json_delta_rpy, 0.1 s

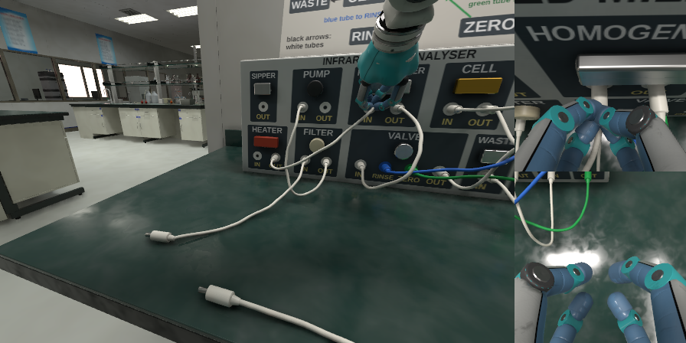R 449 -368 228, 57 0 -82, -57 -71 -40, 22, tips 0 -18 123, 18 0 123, 0 18 123, -18 0 123. L 652 -43 188, 73 -1 -68, 47 -71 52, 0, tips 0 2 121, 6 0 124, 0 -10 123, -9 0 123. Base. Head 19 19. Camera 166 30 194, 89 31 -33, 32 -95 0

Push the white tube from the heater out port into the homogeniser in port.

{"left": {"position": {"x": 0.5, "y": 0.1, "z": 0.6}, "thumb": {"thumb_x": 0.0, "thumb_y": -1.8, "thumb_z": -3.4}, "index": {"index_x": -3.0, "index_y": 0.0, "index_z": -5.5}, "middle": {"middle_x": 0.0, "middle_y": 3.5, "middle_z": -5.4}, "ring": {"ring_x": 3.0, "ring_y": 0.0, "ring_z": -5.1}}}
